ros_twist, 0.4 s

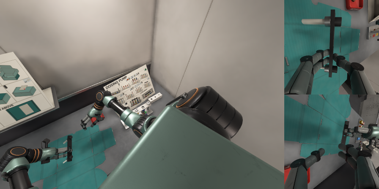R 556 -56 149, 6 70 -71, 6 71 71, 34, tips 0 -26 145, 12 25 146, -12 25 146. L 542 114 97, -13 -48 -87, -45 -75 49, 2, tips 0 9 145, 12 -10 147, -12 -10 146. Base. Head -50 50. Camera 105 -59 816, 41 -49 -77, -77 -64 0

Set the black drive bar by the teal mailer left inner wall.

right_twist: {linear: {x: 0.000, y: 0.000, z: 0.000}, angular: {x: 0.00, y: 0.00, z: 0.00}}
right_gripper: {position: 0.034}
right_thumb: {thumb_x: 0.000, thumb_y: 0.000, thumb_z: 0.000}
right_index: {index_x: 0.000, index_y: 0.000, index_z: 0.000}
right_middle: {middle_x: 0.000, middle_y: 0.000, middle_z: 0.000}
left_twist: {linear: {x: -0.011, y: -0.137, z: -0.004}, angular: {x: -0.25, y: 0.25, z: 0.71}}
left_gripper: {position: 0.000}
left_thumb: {thumb_x: 0.000, thumb_y: 0.000, thumb_z: 0.000}
left_index: {index_x: 0.000, index_y: 0.000, index_z: 0.000}
left_middle: {middle_x: 0.000, middle_y: 0.000, middle_z: 0.000}
cmd_vel: {linear: {x: 0.000, y: 0.000}, angular: {z: 0.000}}
head: {pan: 0.00, tilt: 0.00}
